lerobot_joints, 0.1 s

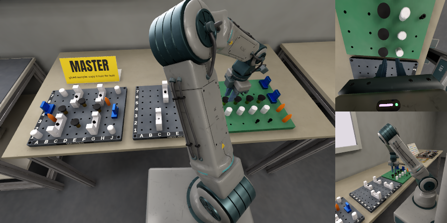R joints -39 36 -75 119 42 59 20, 454 -134 115, 1 0 -100, -98 -21 -1, 23. Torso joints 494. Base. Head -1 54. Camera -4 149 645, 58 -1 -81, -1 -100 0
{"j1.pos": -39.0, "j2.pos": 36.1, "j3.pos": -75.3, "j4.pos": 118.5, "j5.pos": 42.5, "j6.pos": 58.7, "j7.pos": 19.5, "grip.pos": 21, "t1.pos": 493.8, "forward.pos": 0.0, "left.pos": 0.0, "turn_left.pos": 0.0, "pan.pos": -0.8, "tilt.pos": 54.5}

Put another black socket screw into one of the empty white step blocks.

{"j1.pos": -32.1, "j2.pos": 30.7, "j3.pos": -70.4, "j4.pos": 119.5, "j5.pos": 36.5, "j6.pos": 55.0, "j7.pos": -3.4, "grip.pos": 21, "t1.pos": 493.1, "forward.pos": 0.0, "left.pos": 0.0, "turn_left.pos": 0.0, "pan.pos": -1.0, "tilt.pos": 54.4}
